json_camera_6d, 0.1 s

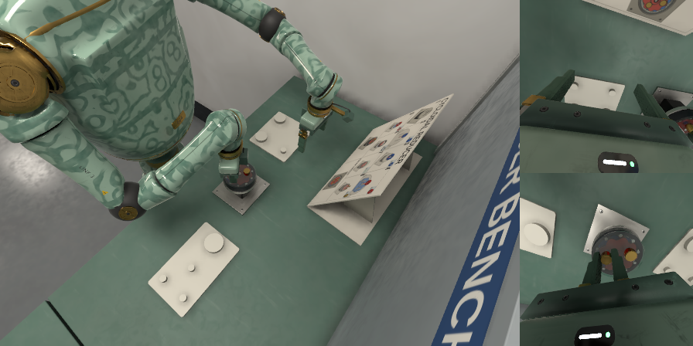R -76 6 815, 1 53 85, 4 -84 53, 19. L 167 -114 894, 1 54 84, -64 65 -41, 108. Base. Camera 806, -1 -54 -84
{"right": {"position": [-0.076, 0.006, 0.815], "rotation": [-0.999, -0.033, 0.027, 0.043, -0.844, 0.534], "gripper": 0.019}, "left": {"position": [0.167, -0.114, 0.894], "rotation": [0.769, 0.536, -0.348, -0.639, 0.652, -0.409], "gripper": 0.108}, "base": [0.000, 0.000, 0.000]}

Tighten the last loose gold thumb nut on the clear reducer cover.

{"right": {"position": [-0.076, 0.005, 0.815], "rotation": [-0.844, -0.451, 0.290, 0.537, -0.715, 0.448], "gripper": 0.009}, "left": {"position": [0.166, -0.114, 0.894], "rotation": [0.770, 0.536, -0.347, -0.638, 0.652, -0.410], "gripper": 0.108}, "base": [0.000, 0.000, 0.000]}
